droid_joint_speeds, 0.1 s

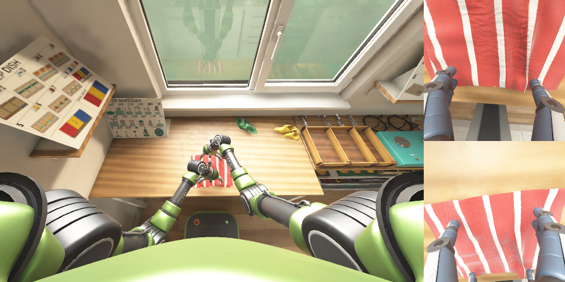R joints -21 14 71 -142 73 -77, 519 9 811, 0 -2 -100, -1 -100 2, 126, tips 0 -72 147, 12 74 147, -12 74 146. L joints -28 -10 99 -144 72 -69, 361 7 815, 0 2 -100, -1 -100 -2, 126, tips 0 73 146, 12 -73 147, -12 -73 147. Torso joints 717. Base. Head 0 58. Camera 102 0 1708, 53 0 -85, 0 -100 0

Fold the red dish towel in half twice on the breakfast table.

[0.00, 0.01, 0.01, 0.00, 0.02, 0.01, 0.00, 0.000, 0.000, 0.000, 0.000, 0.000, 0.000, 0.000, 0.000, 0.000, 0.00, -0.01, 0.04, -0.01, 0.02, 0.02, 0.00, 0.000, 0.000, 0.000, 0.000, 0.000, 0.000, 0.000, 0.000, 0.000, 0.000, 0.000, 0.000, 0.00, 0.00, 0.00]
